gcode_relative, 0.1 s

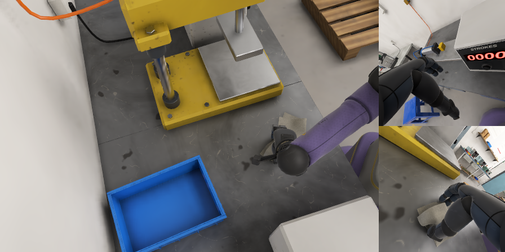R 230 -446 15, -3 -1 -100, -95 -32 3, 62, tips 16 -1 104, 26 77 106, 7 77 106. L 353 -41 226, -8 0 -100, -100 0 8, 83, tips 17 11 104, 26 -92 107, 7 -92 107. Camera 618 -421 868, -35 -30 -89, -48 87 -11

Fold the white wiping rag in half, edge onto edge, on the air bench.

T1 G91 G1 X0.0 Y0.0 Z0.0 A0.0 B0.0 C0.0 S22.0
T1 M100 (thumb) 0.9 15.3 -3.0
T1 M100 (index) 0.0 -9.2 -2.5
T1 M100 (middle) 0.0 -6.7 -0.5
